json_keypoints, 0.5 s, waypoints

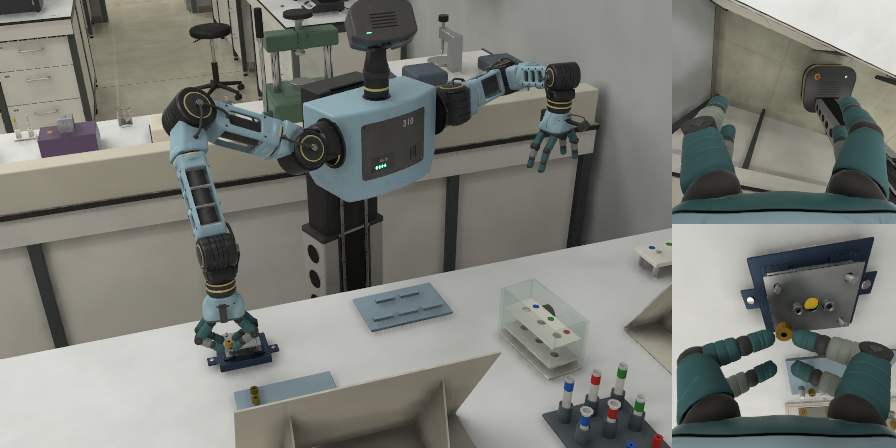R 253 -561 52, 12 -6 -99, 46 89 0, 14, tips 19 -15 109, 19 15 109, -19 15 109, -19 -15 109. L 278 402 211, 0 0 -100, 0 -100 0, 112, tips 19 66 131, 19 -66 131, -19 -66 131, -19 66 131. Base. Camera 1361 -1053 988, -72 50 -48, 59 81 -4
{"right": {"points": [238.7, -553.7, 170.6, 245.0, -576.1, 51.7, 260.5, -546.0, 51.6], "thumb": [18.6, -15.3, 108.9], "index": [18.6, 14.8, 108.8], "middle": [-18.6, 14.6, 109.0], "ring": [-18.6, -15.0, 108.9]}, "left": {"points": [278.7, 402.1, 331.1, 278.4, 336.3, 211.1, 278.4, 468.0, 211.2], "thumb": [18.6, 66.1, 131.0], "index": [18.6, -66.1, 131.0], "middle": [-18.6, -66.1, 131.0], "ring": [-18.6, 66.1, 131.0]}, "base": [0.0, 0.0, 0.000]}

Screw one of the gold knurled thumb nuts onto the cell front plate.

{"right": {"points": [237.8, -549.6, 170.7, 261.0, -547.5, 51.8, 235.8, -525.3, 52.0], "index": [18.6, 14.5, 108.9], "middle": [-18.6, 14.4, 108.9], "ring": [-18.6, -14.6, 109.1]}, "left": {"points": [278.9, 402.0, 331.1, 278.6, 336.3, 211.0, 278.6, 468.0, 211.2]}, "base": [-0.1, 0.0, 0.000]}
